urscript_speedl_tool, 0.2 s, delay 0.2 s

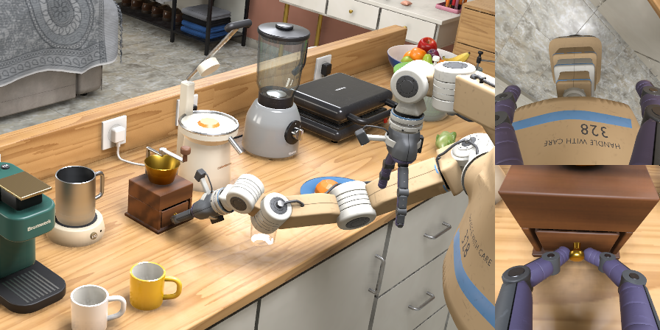R -65 975 1716, -60 60 53, 66 0 75, 13, tips 0 -16 146, 0 14 147. L 337 700 1361, 0 100 0, -6 0 100, 126, tips 0 75 146, 0 -74 147. Camera 1009, 4 43 90, 100 -10 0

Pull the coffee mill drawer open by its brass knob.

speedl(in_tool([0.000, 0.000, 0.000, 0.00, 0.00, 0.00]), a=5) # right
rq_move(255) # right
set_thumb([0.000, -0.006, 0.003]) # right
set_index([0.000, 0.000, 0.000]) # right
speedl(in_tool([0.000, 0.000, 0.000, 0.00, 0.00, 0.00]), a=5) # left
rq_move(0) # left
set_thumb([0.000, 0.000, 0.000]) # left
set_index([0.000, 0.000, 0.000]) # left
